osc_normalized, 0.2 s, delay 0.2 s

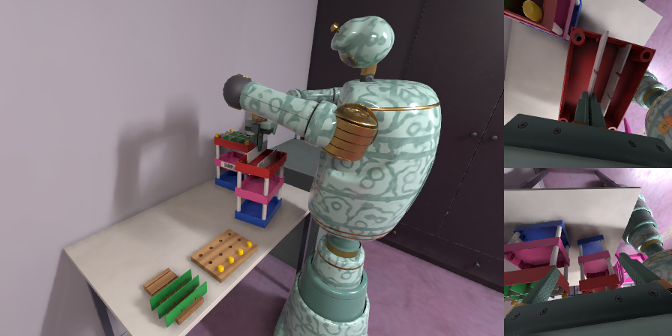R 398 -371 303, -1 50 -87, -100 -2 0, 110. L 411 -71 316, -1 0 -100, -100 -2 1, 2. Base. Camera 4 827 679, 39 -82 -42, -89 -45 4

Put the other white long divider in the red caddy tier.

[0.000, 0.000, 0.000, 0.000, 0.000, 0.000, -1.00, 0.002, 0.000, -0.020, -0.016, -0.011, -0.014, 1.00, 0.000, 0.000, 0.000]
